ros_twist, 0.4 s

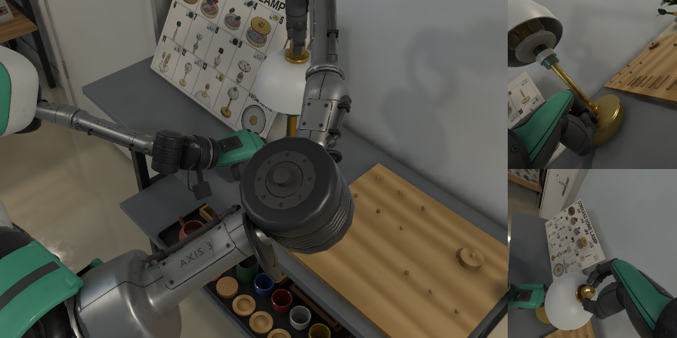R 609 -116 318, 1 -2 -100, 78 62 -1, 27, tips 16 27 124, 24 69 125, 6 69 126, -10 42 56, -22 42 51. L 572 -94 22, 45 -24 -86, -76 40 -51, 0, tips 21 -44 80, 17 -51 125, 6 -44 75, -10 -40 66, -23 -39 60. Base. Camera -13 -540 770, 55 45 -71, 64 -77 1

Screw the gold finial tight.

right_twist: {linear: {x: 0.005, y: -0.001, z: 0.002}, angular: {x: -0.01, y: 0.00, z: 1.49}}
right_gripper: {position: 0.027}
right_thumb: {thumb_x: -0.003, thumb_y: -0.003, thumb_z: 0.000}
right_index: {index_x: 0.001, index_y: -0.003, index_z: -0.001}
right_middle: {middle_x: 0.000, middle_y: 0.000, middle_z: 0.000}
right_ring: {ring_x: 0.000, ring_y: -0.004, ring_z: 0.015}
right_little: {little_x: -0.001, little_y: -0.002, little_z: 0.010}
left_twist: {linear: {x: 0.000, y: 0.000, z: 0.000}, angular: {x: 0.00, y: 0.00, z: 0.00}}
left_gripper: {position: 0.000}
left_thumb: {thumb_x: 0.000, thumb_y: 0.000, thumb_z: 0.000}
left_index: {index_x: 0.000, index_y: 0.000, index_z: 0.000}
left_middle: {middle_x: 0.000, middle_y: 0.000, middle_z: 0.000}
left_ring: {ring_x: 0.000, ring_y: 0.000, ring_z: 0.000}
left_little: {little_x: 0.000, little_y: 0.000, little_z: 0.000}
cmd_vel: {linear: {x: 0.000, y: 0.000}, angular: {z: 0.000}}
